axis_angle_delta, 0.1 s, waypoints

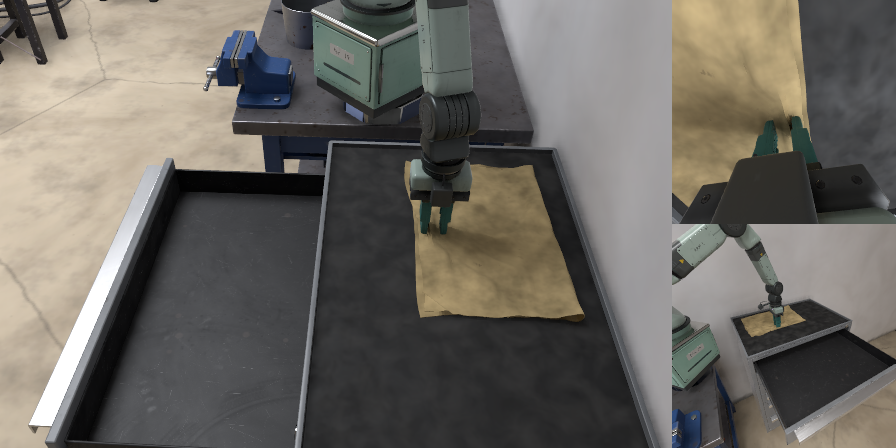R 418 -296 122, 1 0 -100, -70 -71 0, 22. Camera 885 -938 850, -55 48 -68, 67 75 0

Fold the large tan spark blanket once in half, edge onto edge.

position: -0.3 0.0 -0.4; rotation: 0.25 0.47 0.84 0.6; gripper: 1.2
